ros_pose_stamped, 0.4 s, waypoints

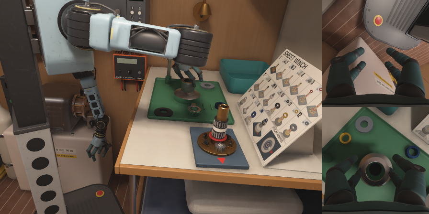R 539 -86 981, 55 8 -83, 15 -99 0, 75, tips 19 -46 131, 19 45 131, -19 35 135, -19 -35 135. L 159 202 463, -20 2 -98, -90 -40 18, 46, tips 19 31 131, 19 -31 131, -19 -31 131, -19 31 131. Base. Camera -74 -879 1358, 45 76 -47, 87 -48 5
right_pose: {position: {x: 0.5394, y: -0.0861, z: 0.9812}, orientation: {x: -0.955, y: -0.069, z: -0.288, w: 0.023}}
right_gripper: {position: 0.0746}
right_thumb: {thumb_x: 0.0186, thumb_y: -0.0458, thumb_z: 0.1312}
right_index: {index_x: 0.0186, index_y: 0.0450, index_z: 0.1314}
right_middle: {middle_x: -0.0186, middle_y: 0.0347, middle_z: 0.1350}
right_ring: {ring_x: -0.0186, ring_y: -0.0350, ring_z: 0.1350}
left_pose: {position: {x: 0.1590, y: 0.2019, z: 0.4630}, orientation: {x: 0.831, y: -0.547, z: -0.090, w: 0.047}}
left_gripper: {position: 0.0464}
left_thumb: {thumb_x: 0.0186, thumb_y: 0.0312, thumb_z: 0.1313}
left_index: {index_x: 0.0186, index_y: -0.0313, index_z: 0.1310}
left_middle: {middle_x: -0.0186, middle_y: -0.0313, middle_z: 0.1310}
left_ring: {ring_x: -0.0186, ring_y: 0.0312, ring_z: 0.1310}
base: {forward: 0.0000, left: 0.0000, turn_left: 0.000}

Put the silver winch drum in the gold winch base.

right_pose: {position: {x: 0.5063, y: -0.1829, z: 1.0800}, orientation: {x: -0.956, y: -0.040, z: -0.290, w: 0.016}}
right_thumb: {thumb_x: 0.0186, thumb_y: -0.0452, thumb_z: 0.1311}
right_index: {index_x: 0.0186, index_y: 0.0452, index_z: 0.1314}
right_middle: {middle_x: -0.0186, middle_y: 0.0192, middle_z: 0.1333}
right_ring: {ring_x: -0.0186, ring_y: -0.0193, ring_z: 0.1333}
left_pose: {position: {x: 0.1590, y: 0.2019, z: 0.4631}, orientation: {x: 0.831, y: -0.547, z: -0.090, w: 0.046}}
left_gripper: {position: 0.0465}
left_thumb: {thumb_x: 0.0186, thumb_y: 0.0314, thumb_z: 0.1313}
left_index: {index_x: 0.0186, index_y: -0.0309, index_z: 0.1316}
left_middle: {middle_x: -0.0186, middle_y: -0.0309, middle_z: 0.1316}
left_ring: {ring_x: -0.0186, ring_y: 0.0316, ring_z: 0.1316}
